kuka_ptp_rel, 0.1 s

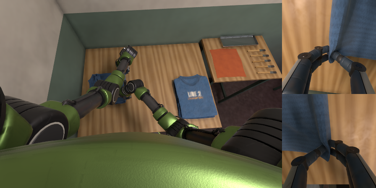R joints -43 5 80 37 -61 111, 387 140 86, 6 6 -100, 15 -99 -5, 2, tips 0 -14 145, 12 5 148, -12 5 147. L joints -12 28 48 -35 -91 -64, 596 172 85, 2 -5 -100, -17 99 -5, 1, tips 0 13 145, 12 -6 148, -12 -6 147. Torso joints 801. Base. Camera 89 5 980, 35 2 -94, 7 -100 0

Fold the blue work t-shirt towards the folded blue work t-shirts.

R: PTP_REL {A1 0.34, A2 0.00, A3 1.21, A4 -0.70, A5 -2.15, A6 -0.18}
R: GRIP(0.0)
L: PTP_REL {A1 0.63, A2 -0.26, A3 1.76, A4 1.28, A5 -1.31, A6 -0.63}
L: GRIP(0.0)
